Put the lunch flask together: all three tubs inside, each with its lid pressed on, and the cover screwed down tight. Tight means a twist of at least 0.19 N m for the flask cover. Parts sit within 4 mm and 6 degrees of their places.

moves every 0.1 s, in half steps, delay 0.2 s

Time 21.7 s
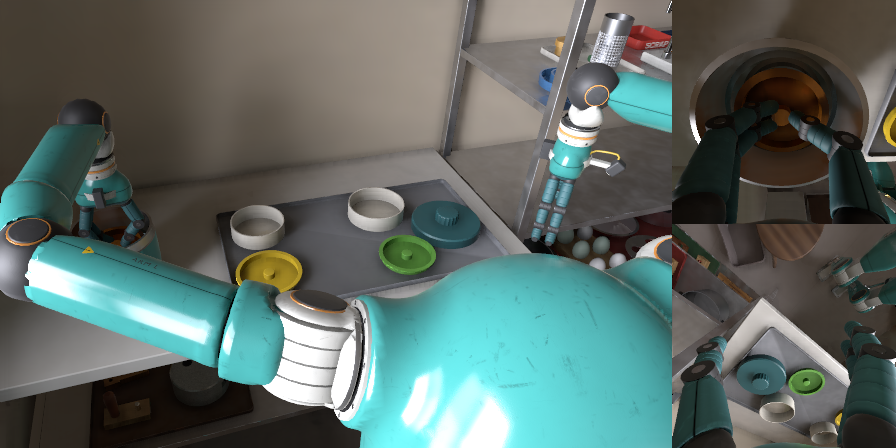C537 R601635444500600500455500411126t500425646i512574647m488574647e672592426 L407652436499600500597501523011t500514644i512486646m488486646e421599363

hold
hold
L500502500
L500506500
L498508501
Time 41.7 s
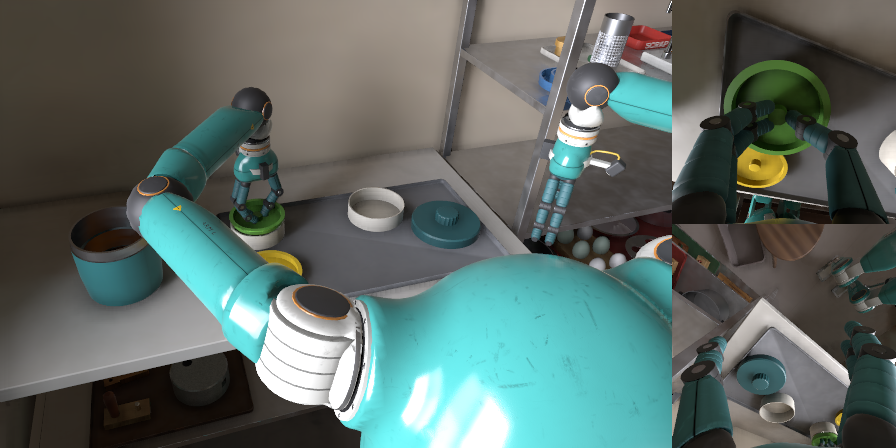C537 R601635444500600500455500411126t500425646i512574647m488574647e671592426 L465662475500600501583499555011t500510645i512482646m488482646e443610404

L500506500
L500506500
L500506500
L500504500
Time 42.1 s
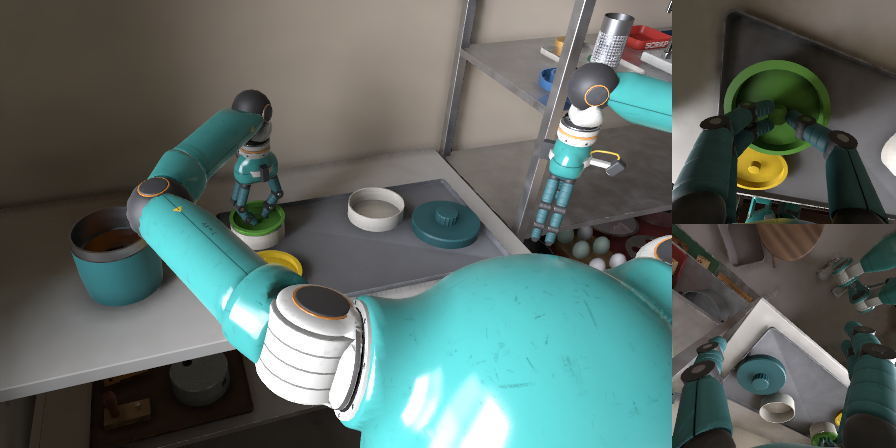C537 R601635444500600500455500411126t500425646i512574647m488574647e671592426 L465663475500600501583499555011t500510645i512482646m488482646e443611404

L500504500
L500504500
hold
L501502502
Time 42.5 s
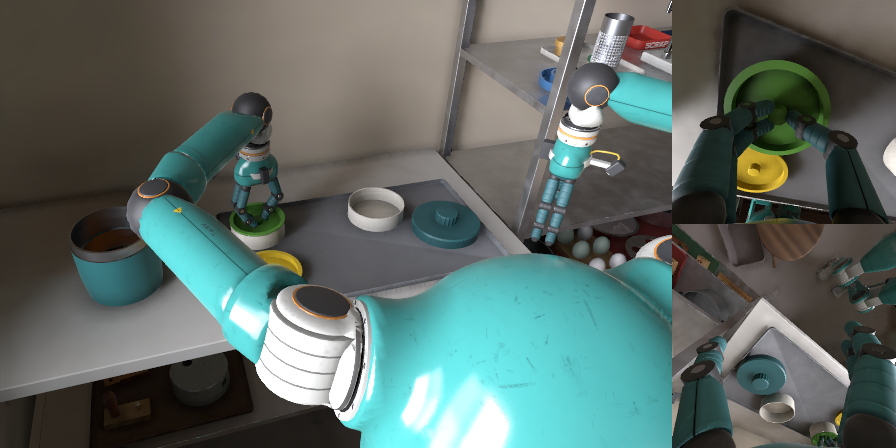C537 R601635444500600500455500411126t500425646i512574647m488574647e671592426 L465664475500600501583499555011t500510645i512482646m488482646e443611404

L501504502
hold
L500504500
L500506500
hold
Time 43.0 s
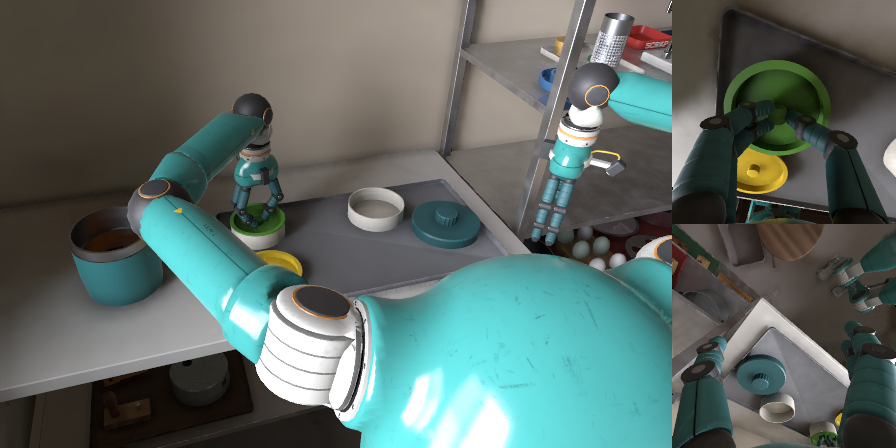C537 R601635444500600500455500411126t500425646i512574647m488574647e671592426 L465664475500600501583499555011t500510645i512482646m488482646e443611404

L500500500
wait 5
L500502500
L500508500
L500514500
L498518501
L498522501
L500524500
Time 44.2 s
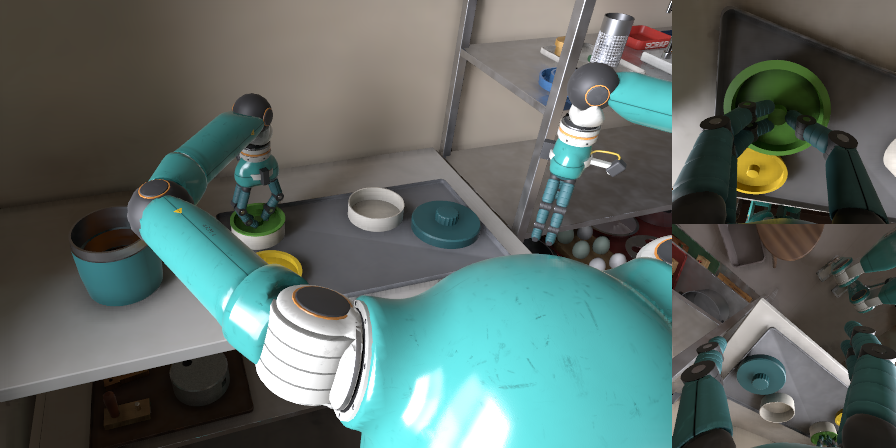C537 R601635444500600500455500411126t500425646i512574647m488574647e671592426 L465664476500600501583499555011t500510645i512482646m488482646e443612404

L500524500
L500526500
hold
L498528501
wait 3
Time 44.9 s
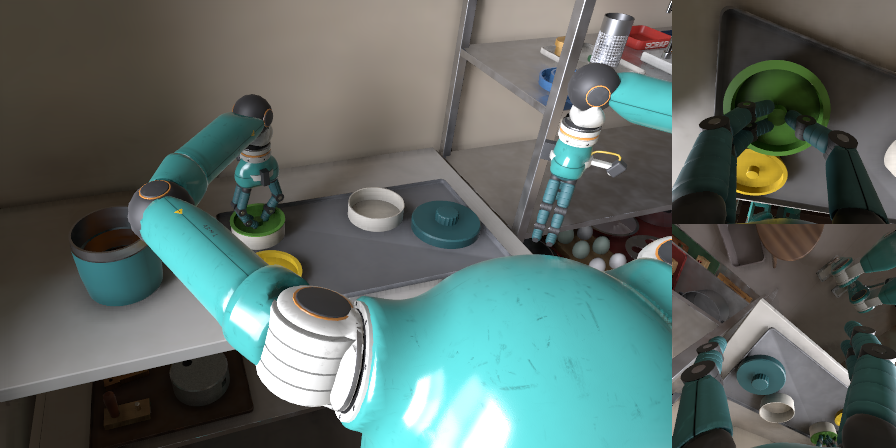C537 R601635444500600500455500411126t500425646i512574647m488574647e671592426 L465665476500600501583499555011t500509644i512481646m488481645e443612404

hold
L500520500
L500514500
L500504500
L500496500
L500486500
L500478500
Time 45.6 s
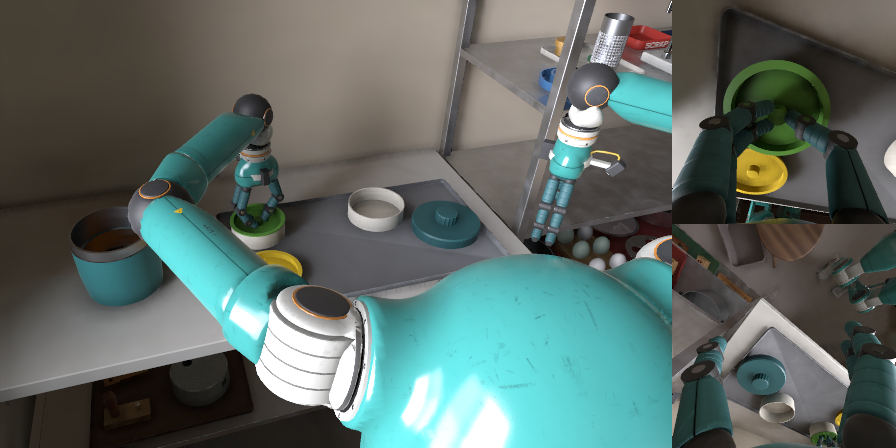C537 R601635444500600500455500411126t500425646i512574647m488574647e671592426 L465665476500600500583500555011t500510644i512482646m488482645e443612404

L500484500
hold
hold
L497490499
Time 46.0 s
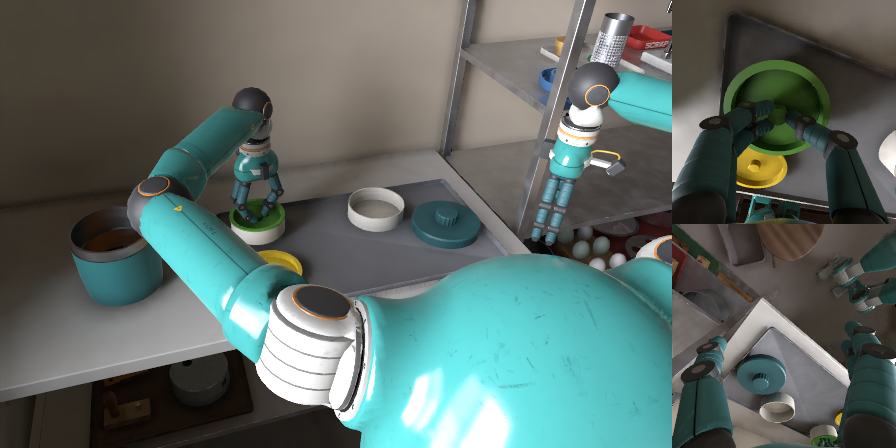C537 R601635444500600500454500411126t500425646i512574647m488574647e672592426 L465661476500600501583499555011t500510644i512482646m488482645e443610404

L496478497
L494464496
L491454495
L483444488
L472440482
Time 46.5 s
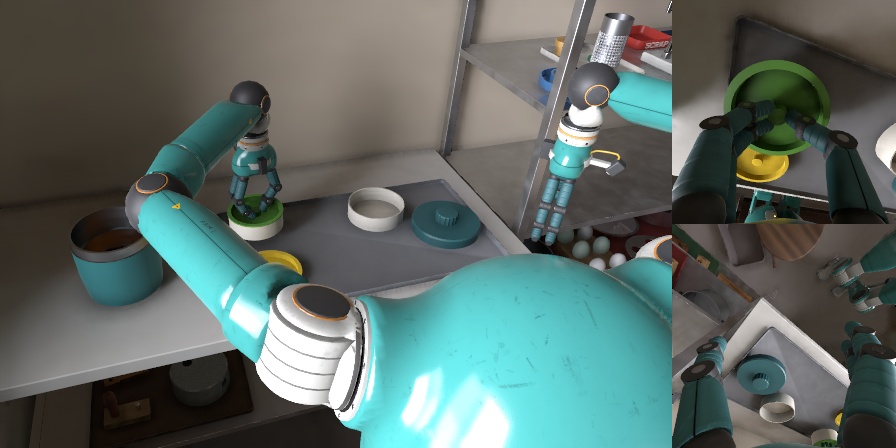C537 R601635444500600500455500411126t500425646i512574647m488574647e671592426 L464656475500600501583499555011t500510644i512482646m488482645e442607404

L458436471
L444436462
L436436458
L432442455e470462456
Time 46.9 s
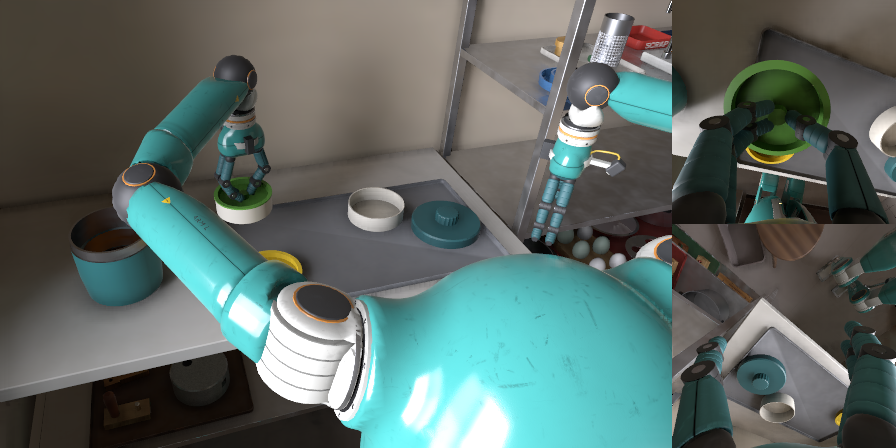C537 R601635444500600500455500411126t500425646i512574647m488574647e671592426 L457642470500600501583499555011t500510644i512482646m488482645e438600398

L428454452e472462451
L426464451e472472447
L422476448e472484447
L419488446498500501500
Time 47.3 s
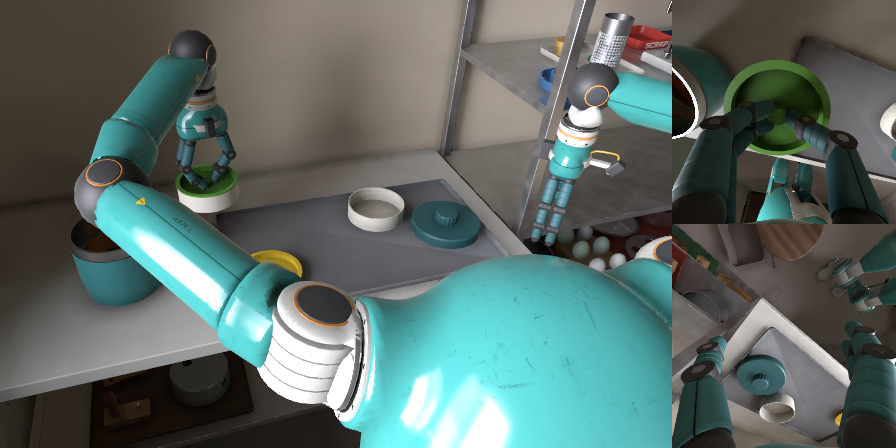C537 R601635444500600500454500411126t500425646i512574647m488574647e672592426 L441630460500600501583499555011t500510644i512482646m488482645e431593387

L419496446
L420498447
L427500453
L436502459
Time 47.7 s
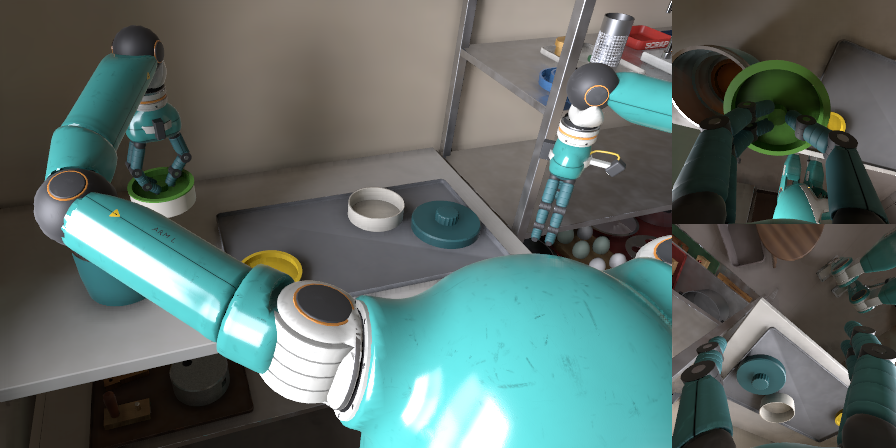C537 R601635444500600500455500411126t500425646i512574647m488574647e672592426 L424628448500600500583500555011t500510644i512482646m488482645e426592375

L449504467
L458508473
L471512481
L481514487499500503500
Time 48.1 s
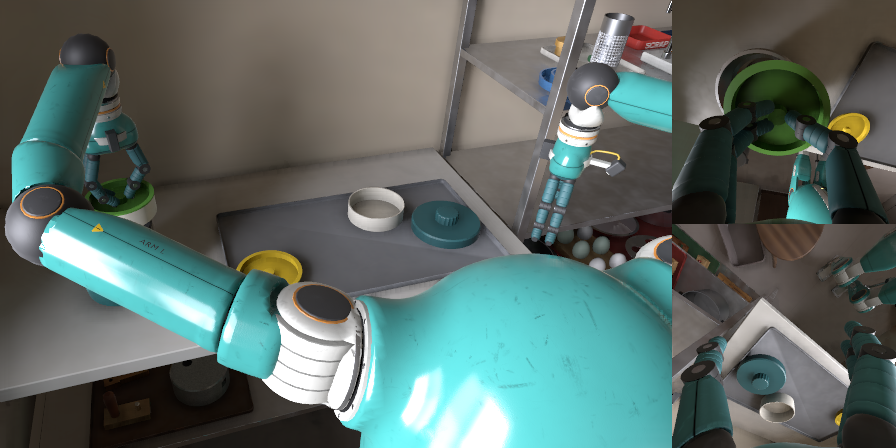C537 R601635444500600500454500411126t500425646i512574647m488574647e672592426 L410629439500600500583499555011t500510644i512482646m488482645e423592368

L490510494
hold
hold
hold
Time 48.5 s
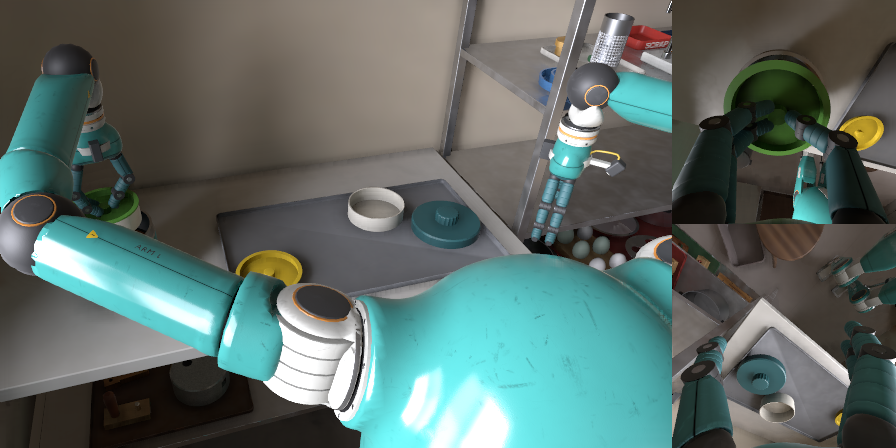C537 R601635444500600500454500411126t500425646i512574647m488574647e671592426 L407631437499600500583501555011t500510644i512482646m488482645e423593367

L503504501
L502512499502500499500
L501518497
L502522499
L502526499
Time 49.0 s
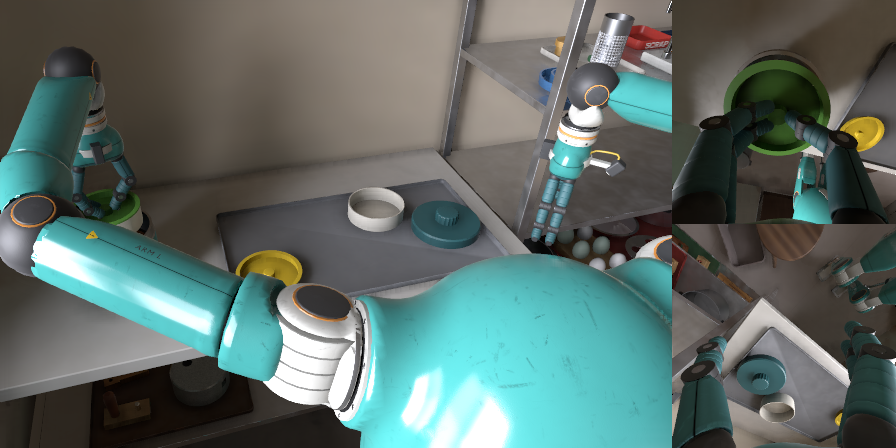C537 R601635444500600500455500411126t500425646i512574647m488574647e671592426 L407633437499600501583500555011t500510644i512482646m488482645e422593365

L501528497
L502528499
L502528499
L502526499
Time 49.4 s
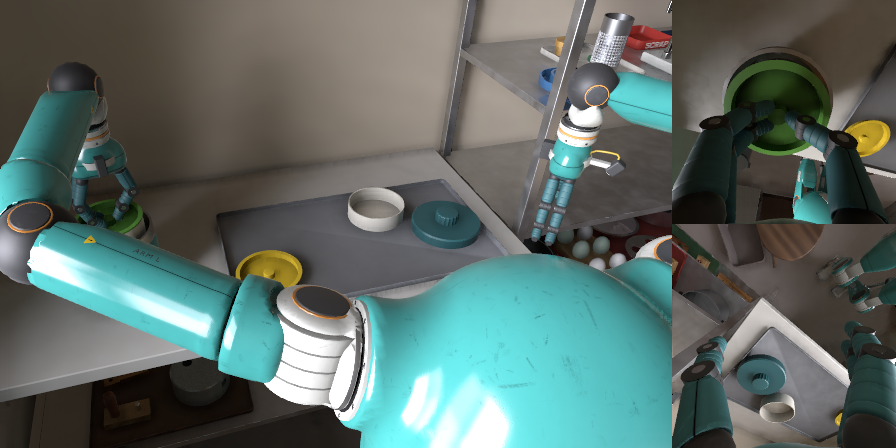C537 R601635444500600500455500411126t500425646i512574647m488574647e671592426 L407639437500600501583500555011t500510644i512482646m488482645e422595364

L502526499
L500528500
L500526500
L500526500501500497500
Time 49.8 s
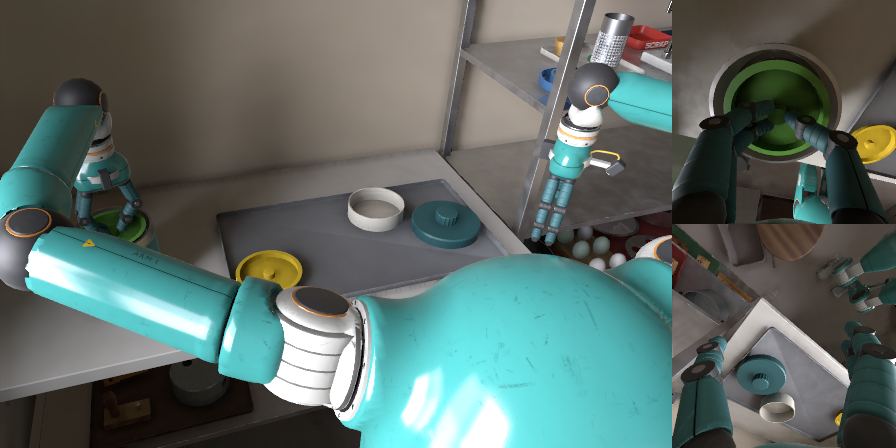C537 R601635444500600500455500411126t500425646i512574647m488574647e671592426 L408645437500600501583500555011t500510644i512482646m488482645e421596363

L500524500
L500520500500500500500
L500514500
L500508500
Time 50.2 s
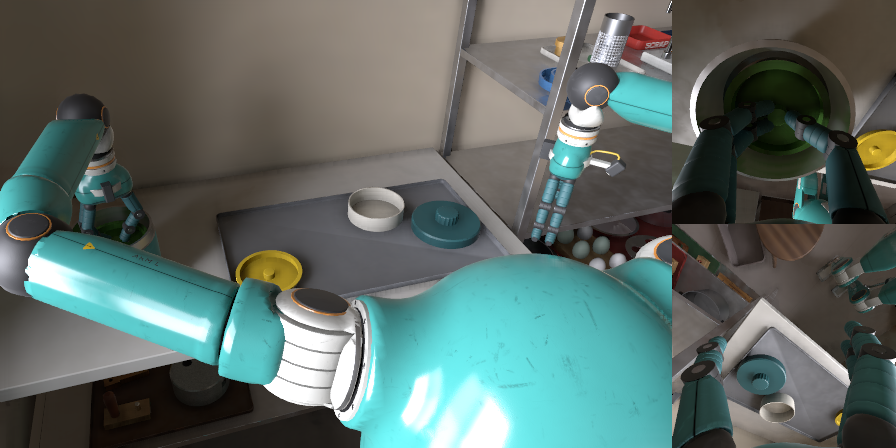C537 R601635444500600500455500411126t500425646i512574647m488574647e671592426 L408651437501600501583499555011t500510644i512482646m488482645e421597363

L500502500
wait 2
L500500500
L500502500
L500504500
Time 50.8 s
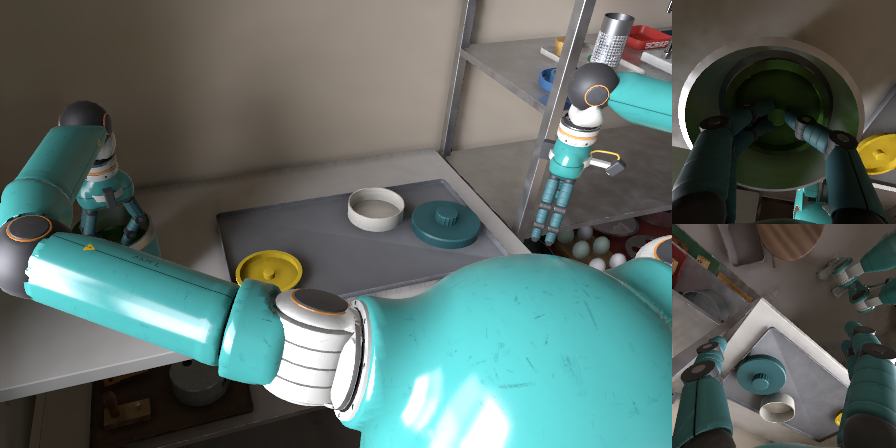C537 R601635444500600500455500411126t500425646i512574647m488574647e671592426 L408652437500600501583499555011t500510644i512482646m488482645e421598363

L500506500
L500506500
L500504500
L500502500
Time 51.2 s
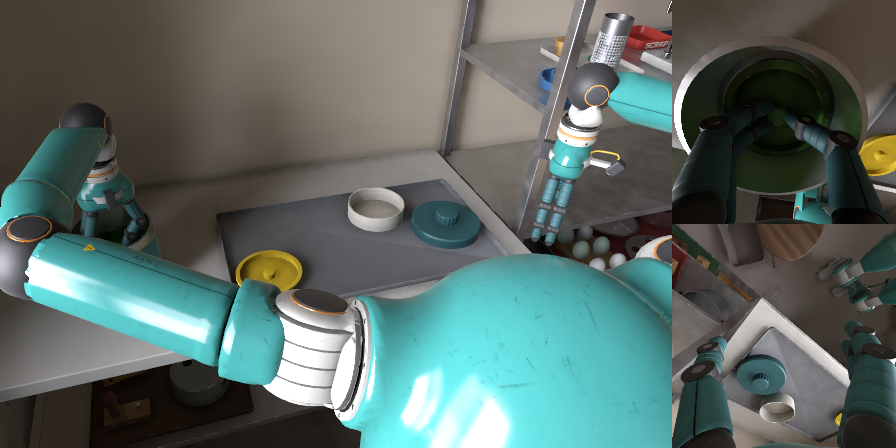C537 R601635444500600500455500411126t500425646i512574647m488574647e671592426 L408653437500600501583499555011t500510644i512482646m488482645e421598363

L500502500
L500504500
hold
L500500500
hold
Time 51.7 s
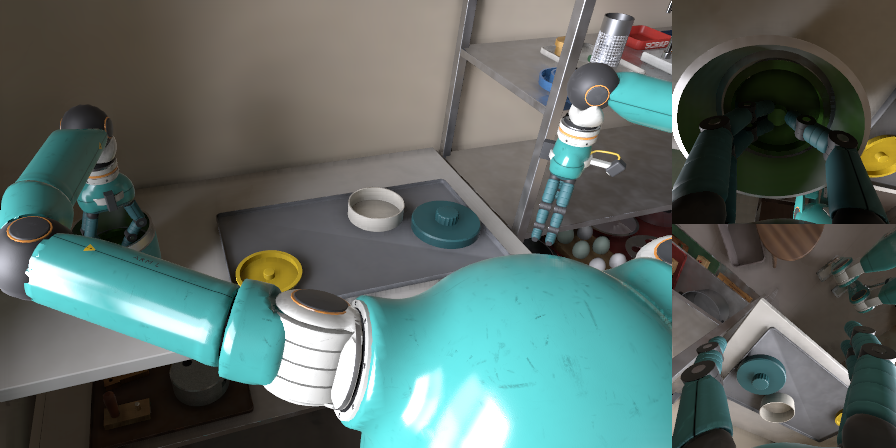C537 R601635444500600500455500411126t500425646i512574647m488574647e671592426 L408654437500600501583499555011t500510644i512482646m488482645e421598363

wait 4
L499500498t500485492i500513496m500512496
Lt500494498i500505499m500505499
L496500497t500501500i500499500m500499500
L496500497t500502500i500498500m500498500
L496500497t500502500i500498500m500497500
L496498497m500498500
L497496499i500499500
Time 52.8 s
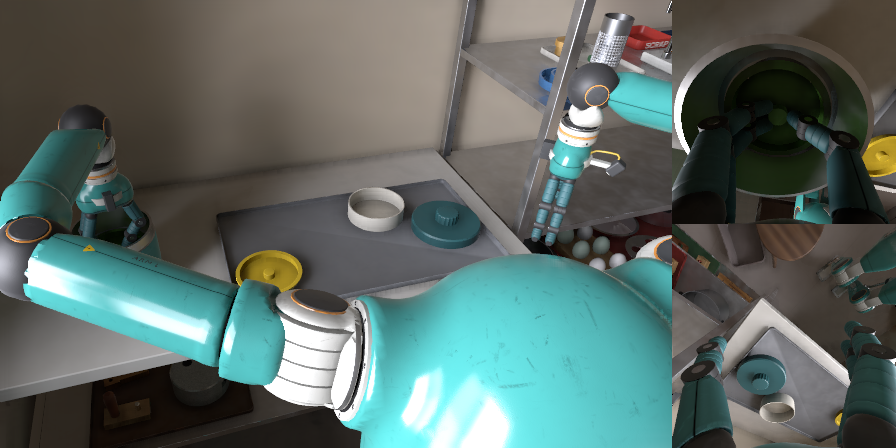C537 R601635444500600500455500411126t500425646i512574647m488574647e671592426 L407654436500600501584499555016t500512645i512480646m488479646e421598362

L497490499m500501500
L500484500m500503500
L500476500i500503500m500505500
L500468500t500506500m500503500
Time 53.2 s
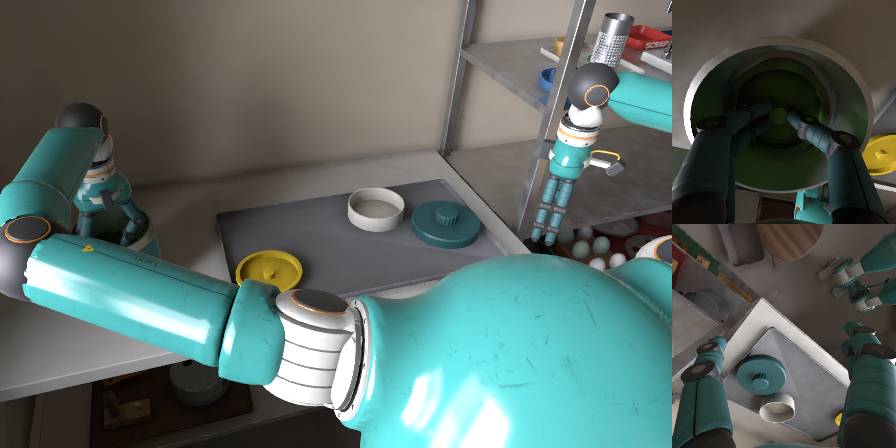C537 R601635444500600500455500411126t500425646i512574647m488574647e671592426 L407652436500600501583499555017t500513645i512479646m488479646e421597362

L498462501m500501500
L500456500t500506500i500501500
L502452499
L502456499m500499501
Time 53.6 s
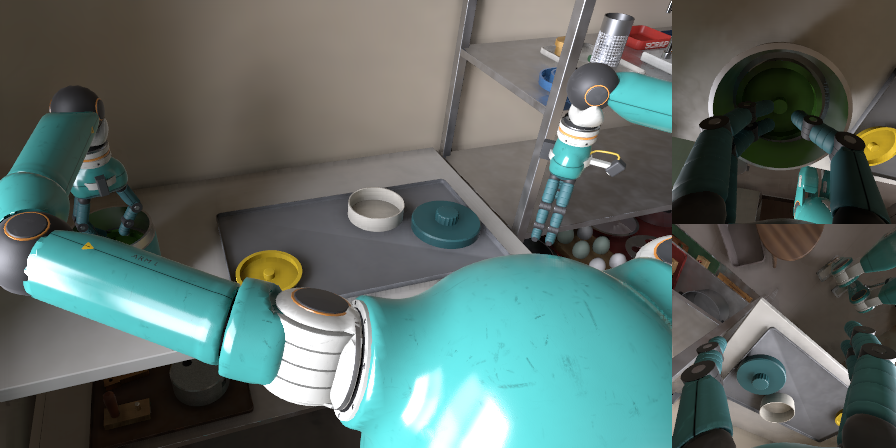C537 R601635444500600500455500411126t500425646i512574647m488574647e671592426 L406643436500600501583499555020t500518645i512481646m488482646e421596363

L500466500
L500482500
L500494500
hold
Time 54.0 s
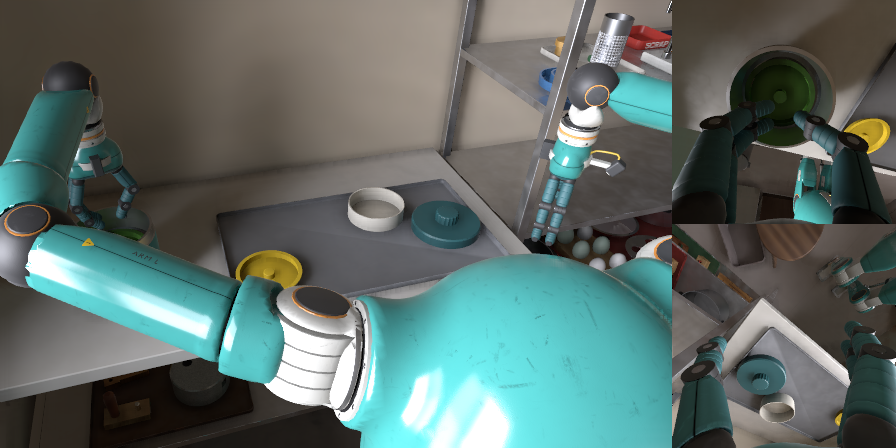C537 R601635444500600500455500411126t500425646i512574647m488574647e671592426 L407636436500600501583499555022t500520645i512481646m488481647e422594364

hold
L512500503t500503501i500497501m500498500
L526500503
L541500503t500502500m500498500
L555498503i500499500
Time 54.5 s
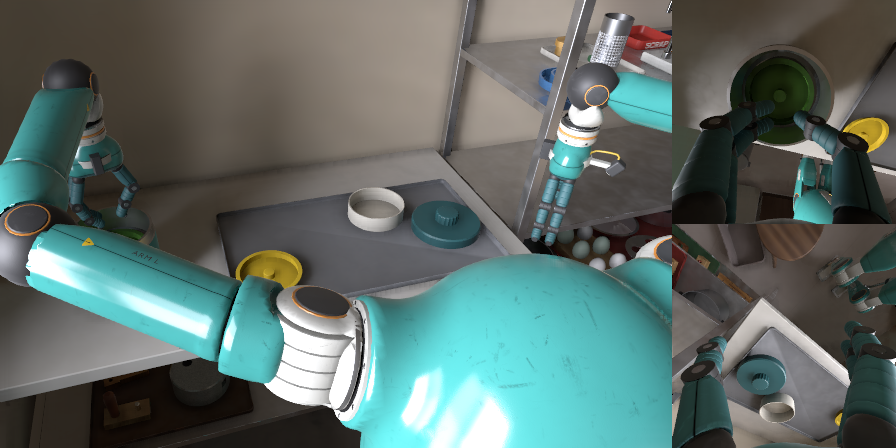C537 R601635444500600500455500411126t500425646i512574647m488574647e671592426 L408636436500600501584499555024t500521646i512480646m488480647e422594364

L569498505
L580498506
L589500506
L594506506
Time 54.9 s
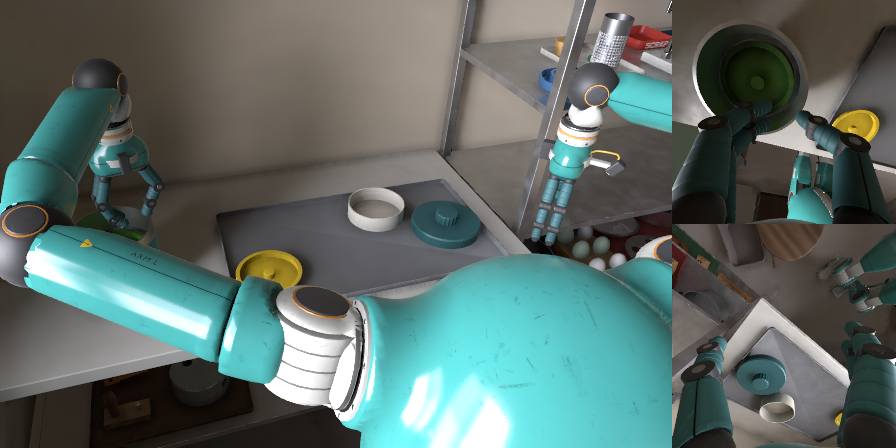C537 R601635444500600500454500411126t500425646i512574647m488574647e671592426 L422635437500600501583499555026t500522645i512479647m488479647e422594364

L594516506e505500520
L592524507497500499500e507504528
L590532508e508510536
L588538509e509514538
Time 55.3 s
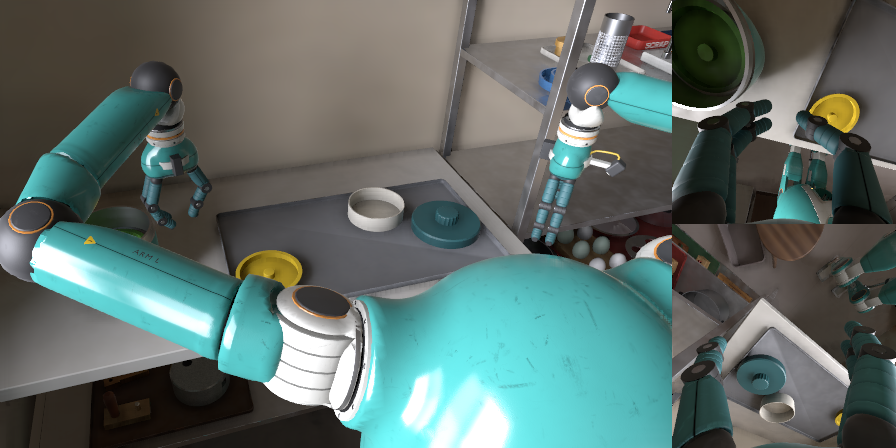C537 R601635444500600500455500411126t500425646i512574647m488574647e671592426 L442638438500600501583500555027t500522645i512479647m488479647e423594368

L586540508e511514537
L583544507
L571552506
L557558504
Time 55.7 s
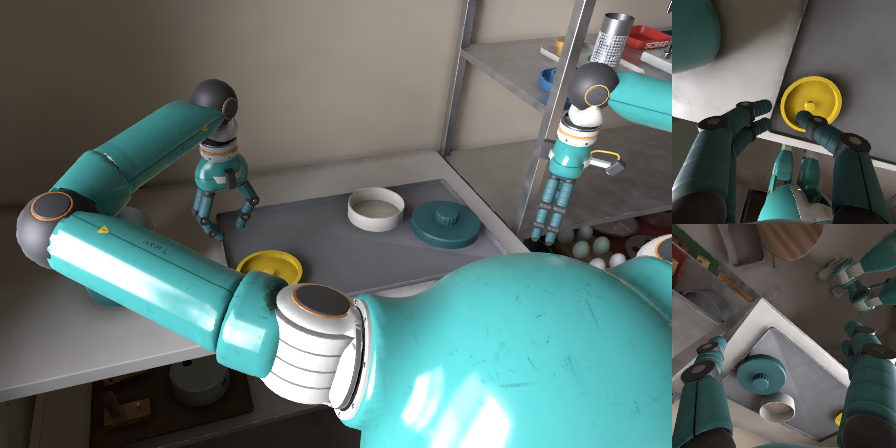C537 R601635444501600500455500411126t500425646i512574647m488574647e671592426 L462646440500600500583500555027t500522645i512479647m488479647e425598377

L539560503
L523554502
L512542501
L506528499500502500500
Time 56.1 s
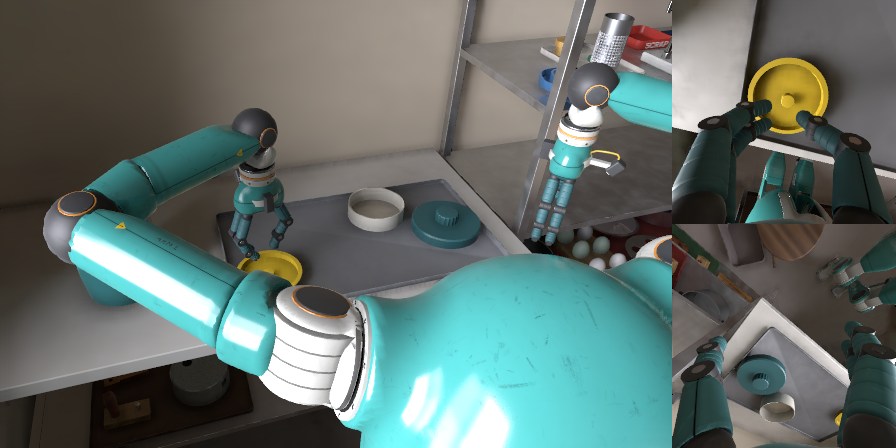C537 R601635444500600500455500411126t500425646i512574647m488574647e671592426 L473659441500600500583500555027t500522645i512479647m488479647e427604382

L503514501
hold
hold
hold
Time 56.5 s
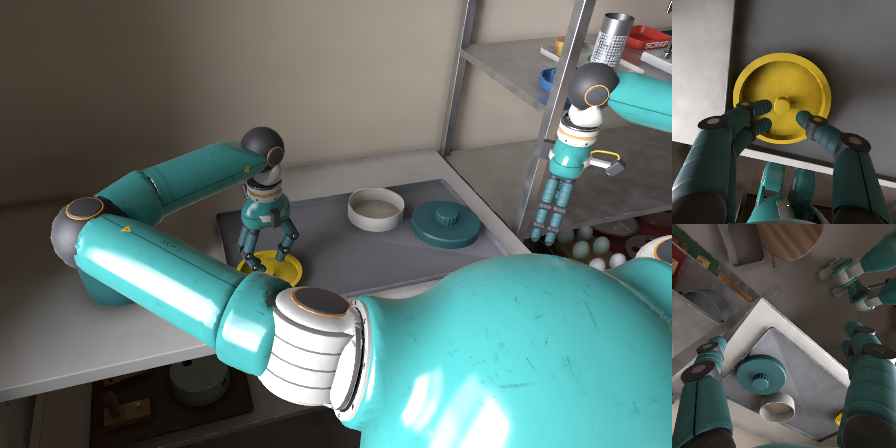C537 R601635444500600500455500411126t500425646i512574647m488574647e671592426 L474664441500600500584500554027t500522645i512479647m488479647e427605383

L500506500
L498512501
L500516500
L500516500
L500518500
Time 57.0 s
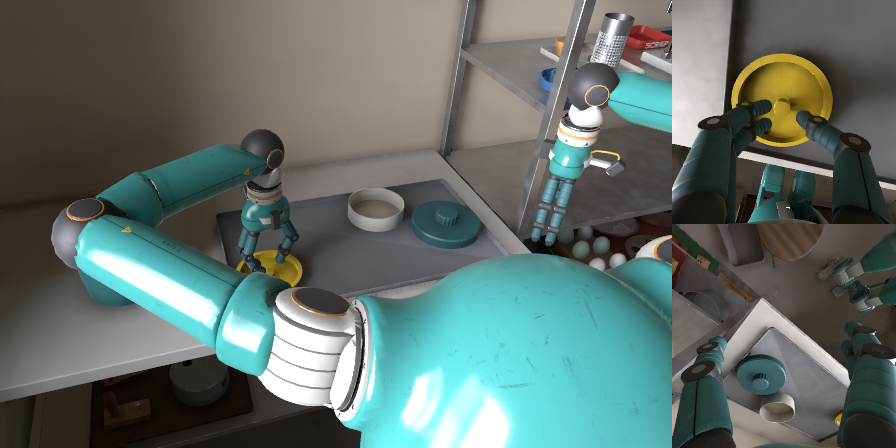C537 R601635444500600500455500411126t500425646i512574647m488574647e671592426 L474666441500600500584500554027t500522645i512479647m488479647e427606383

L500516500
L500514500
L500510500
L500506500
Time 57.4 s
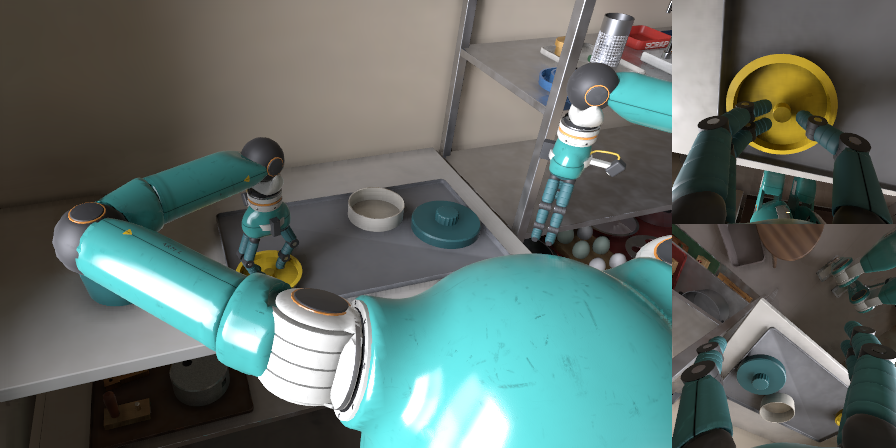C537 R601635444500600500454500411126t500425646i512574647m488574647e671592426 L474669441500600500584500554027t500522645i512479647m488479647e427608383

L500504500
hold
hold
Lt500495500i500505500m500505500
hold
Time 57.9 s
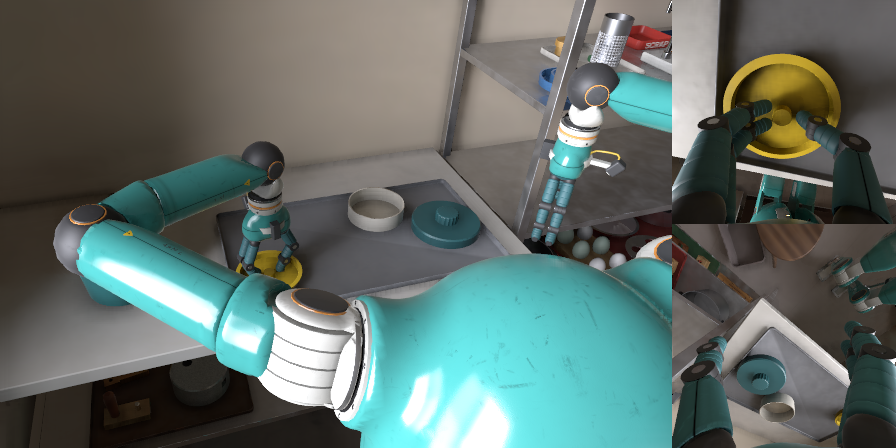C537 R601635444500600500455500411126t500425646i512574647m488574647e671592426 L474670441500600500584500554026t500522645i512479647m488479647e427608383

Li500505500m500505500
Li500505500m500505500
Lt500501500i500505500m500505500
Lt500501500i500505500m500505500
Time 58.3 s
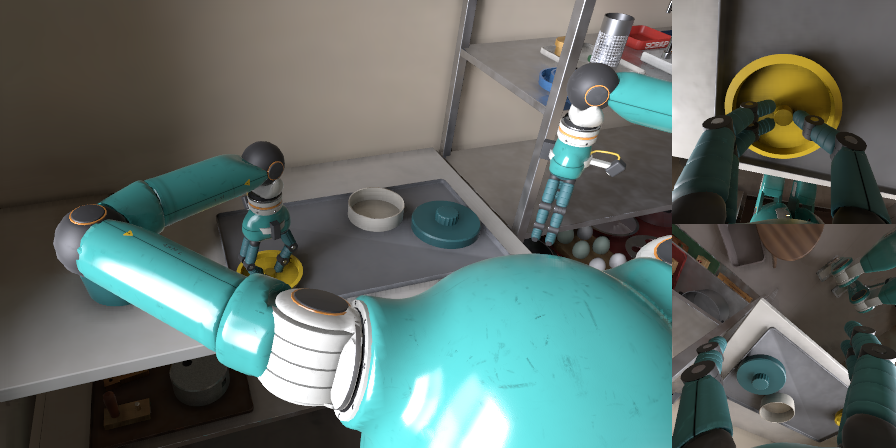C537 R601635444500600500455500411126t500425646i512574647m488574647e671592426 L474670441500600500584500554018t500518645i512484647m488483647e427608383

Li500505500m500506500
Li500506500m500506500
Lt500496499i500503499m500503499
Lt500487495i500507496m500507496
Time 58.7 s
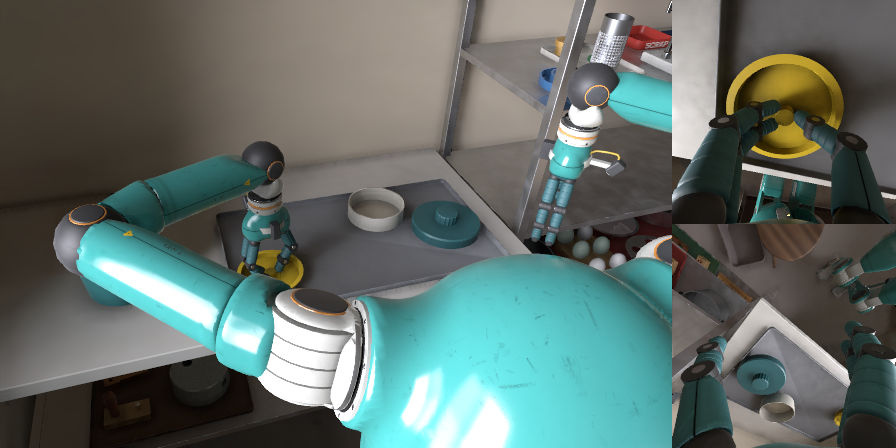C537 R601635444500600500455500411126t500425646i512574647m488574647e671592426 L474670441500600500584500554015t500520646i512489647m488488647e427608383

Lt500479491i500512494m500512494
Lt500478490i500514493m500515493
L500500500
hold
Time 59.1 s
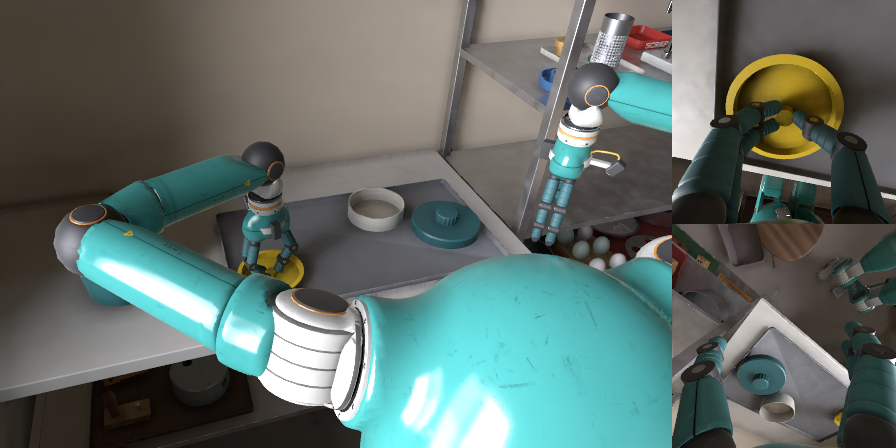C537 R601635444500600500455500411126t500425646i512574647m488574647e671592426 L474671441500600500584500554011t500517645i512490646m488488646e427608383

L500502500i500514494
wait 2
L500492500
L500482500
L500470500
L501460502
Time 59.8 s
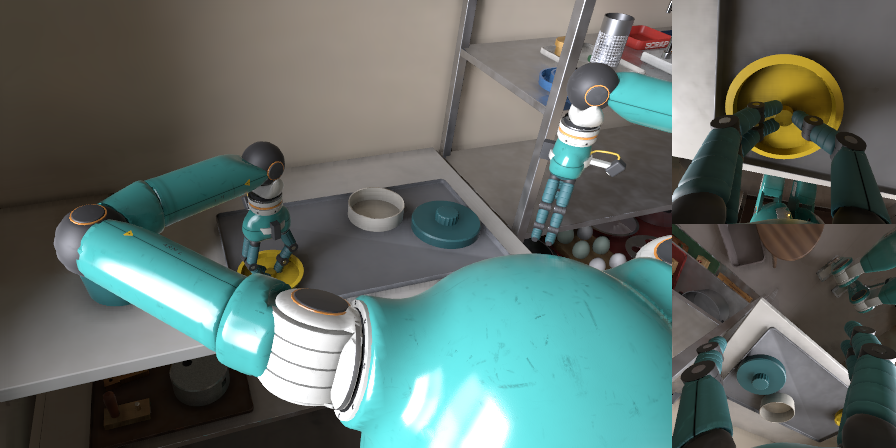C537 R601635444500600500455500411126t500425646i512574647m488574647e671592426 L474669441500600500584500554011t500517645i512490646m488488646e427608383

L509452509
L521452521
L538468537
L552482553
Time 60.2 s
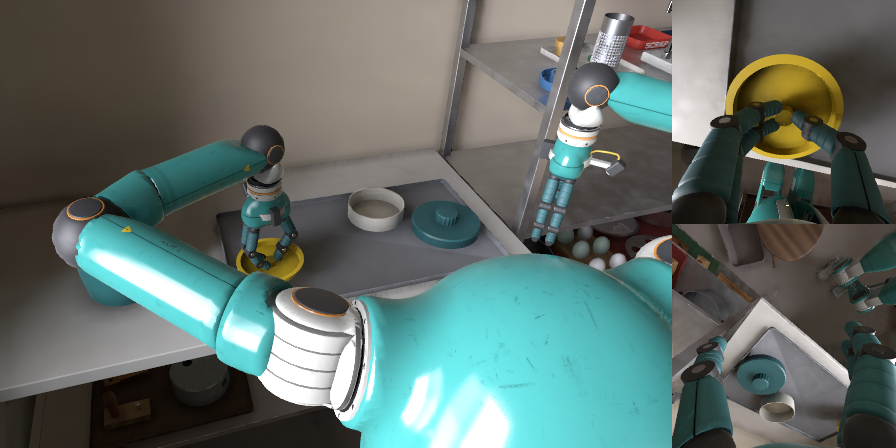C537 R601635444500600500455500411126t500425646i512574647m488574647e671592426 L475660443500600500584500554011t500517645i512490646m488488646e429605386

L560492562
L563498563
L565500562
L566498564
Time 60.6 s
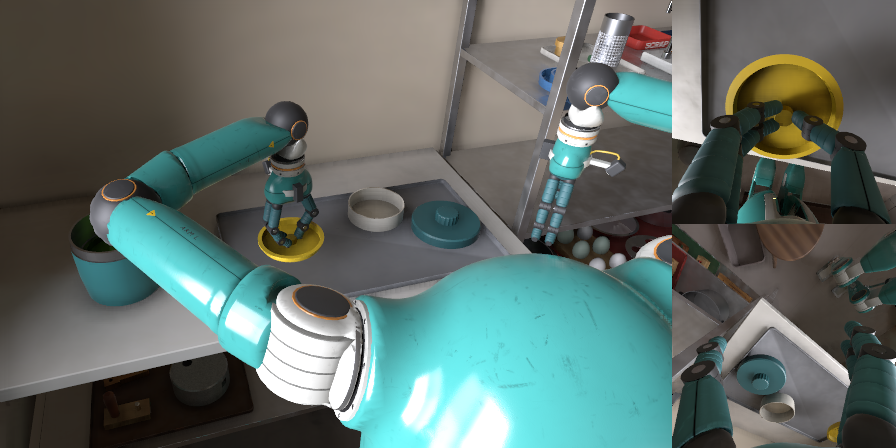C537 R601635444501600500454500411126t500425646i512574647m488574647e671592426 L487657454500600500584500554011t500517645i512490646m488488646e439606401

L566500564
L566500564
L564498565
L561498564
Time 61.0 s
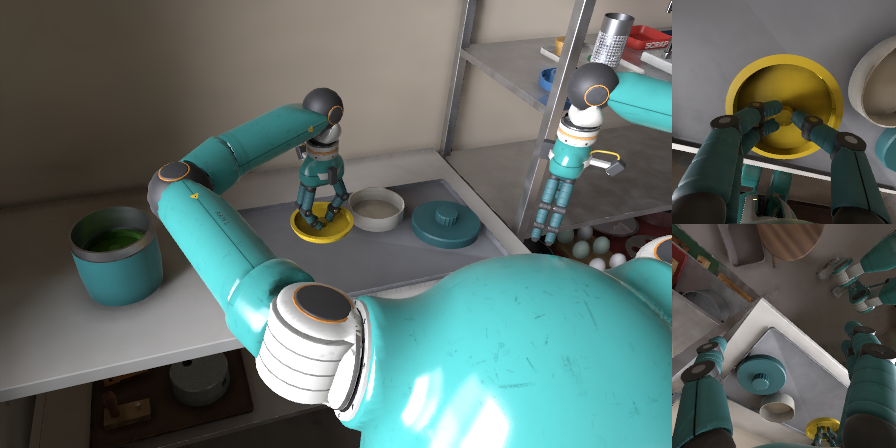C537 R601635444501600500455500411126t500425646i512574647m488574647e671592426 L502657468500600499584500554011t500517645i512490646m488488646e455607414

L560500562
L559500558
L552502553
L544504546
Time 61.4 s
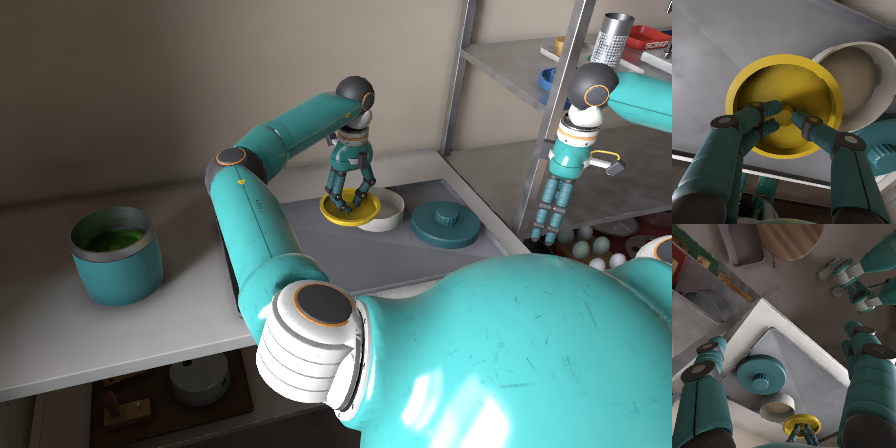C537 R601635444501600500455500411126t500425646i512574647m488574647e671592426 L515657482500600499584500554011t500517645i512490646m488488646e475607423

L536508538
L530512530
L521512521
L513512514
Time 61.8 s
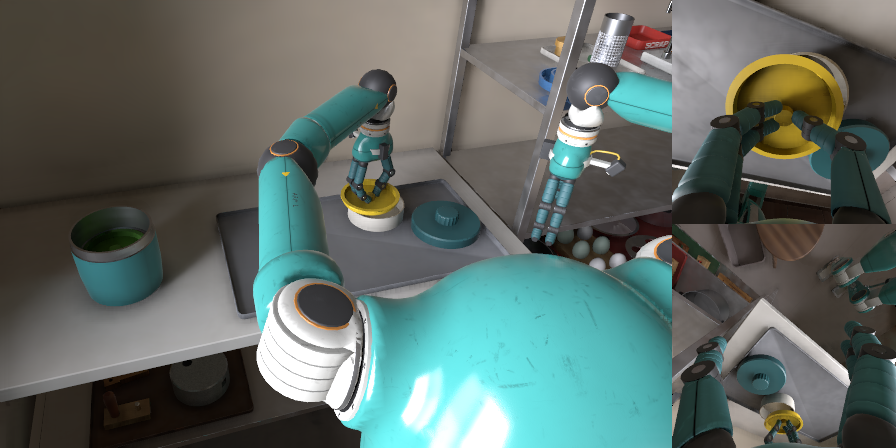C537 R601635444501600500455500411126t500425646i512574647m488574647e671592426 L524658492500600499584500554011t500517645i512490646m488488646e491606427

hold
hold
hold
hold
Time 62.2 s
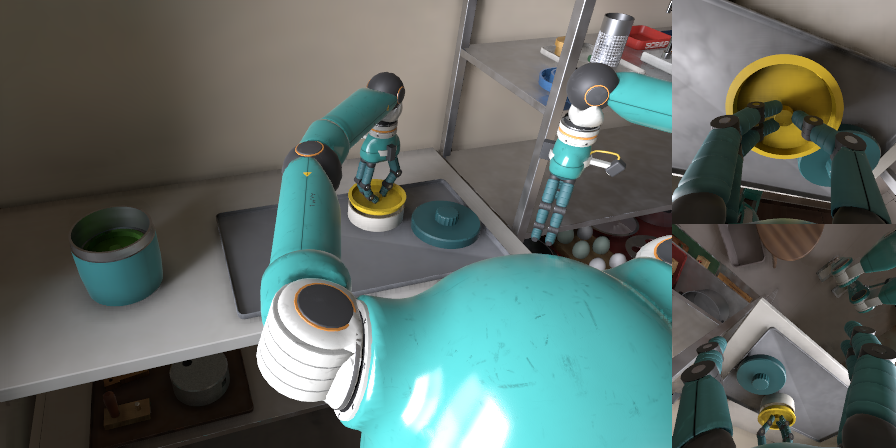C537 R601635444500600500455500411126t500425646i512574647m488574647e671592426 L527660494500600500584500554011t500517645i512490646m488488646e495607427

hold
L501502502
L500504500
L500504500
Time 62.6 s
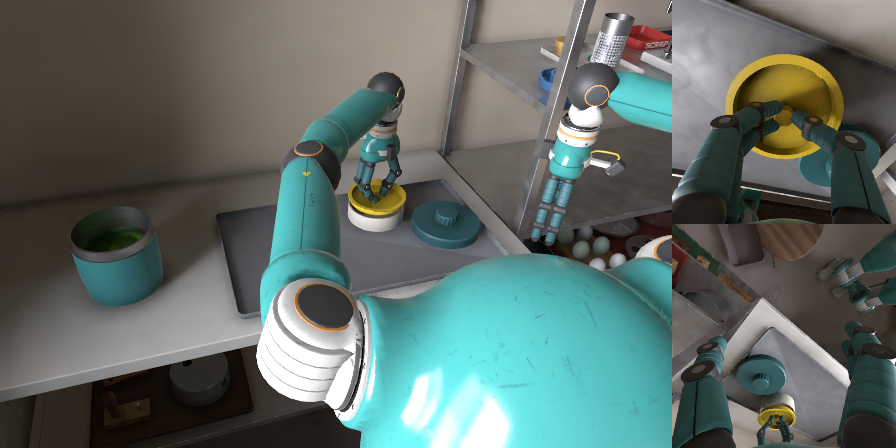C537 R601635444500600500455500411126t500425646i512574647m488574647e671592426 L527660494500600500584500554011t500517645i512490646m488488646e495607427

L500504500
L500506500
L500506500
L500506500
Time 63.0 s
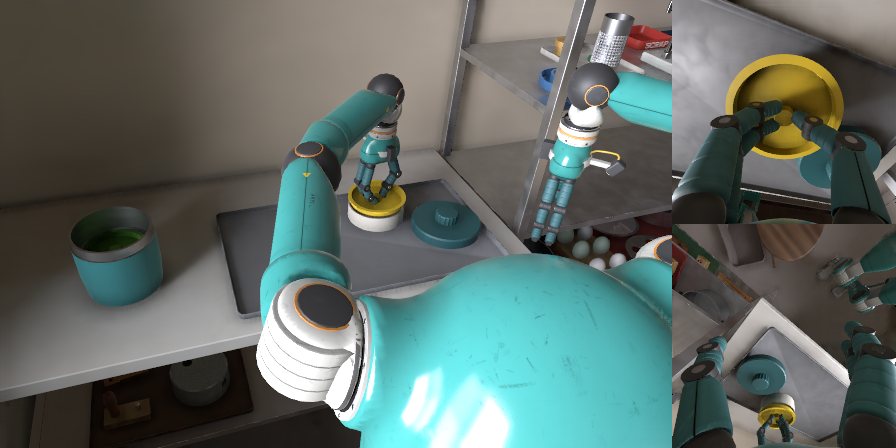C537 R601635444500600500454500411126t500425646i512574647m488574647e671592426 L527661494500600500584500554011t500517645i512490646m488488646e495607427

L500506500
L500506500
L500504500
L499504498
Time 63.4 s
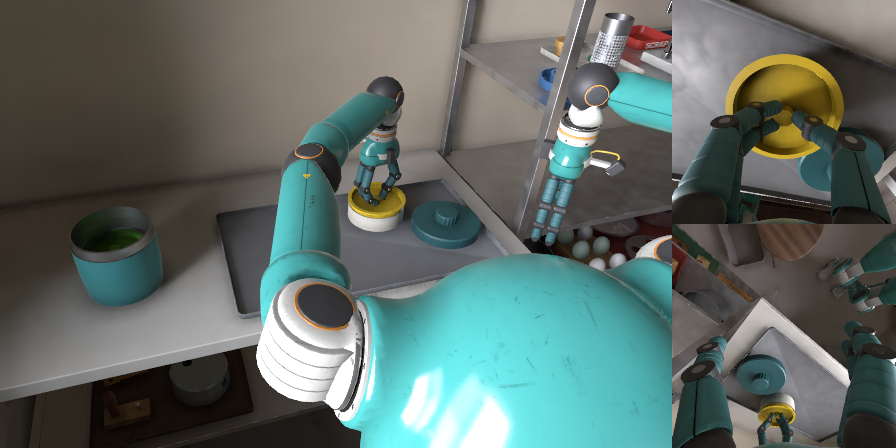C537 R601635444500600500454500411126t500425646i512574647m488574647e671592426 L527662494500600500584500554011t500517645i512490646m488488646e495608427

L499504498
L500504500
L501504502
Lm500516493
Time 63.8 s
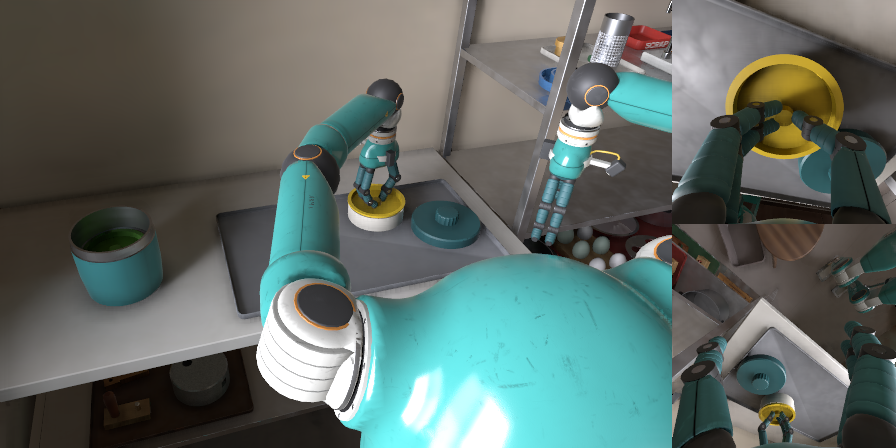C537 R601635444500600500455500411126t500425646i512574647m488574647e671592426 L527663494500600500584500554011t500517645i512490646m488488646e495609427

L500502500
hold
L500502500
L500502500
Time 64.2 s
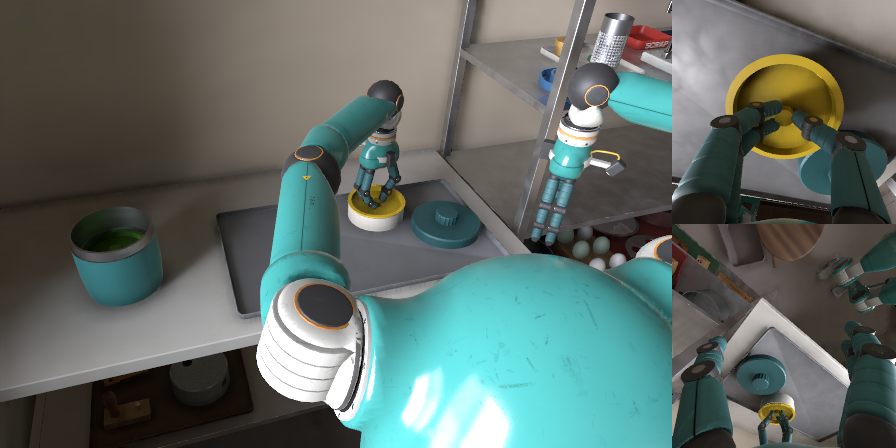C537 R601635444500600500455500411126t500425646i512574647m488574647e671592426 L527664494500600500584500554011t500517645i512490646m488488646e495609427

L500502500
L500504500
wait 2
L500508500
L500514500
L500518500
L500522500
L500524500
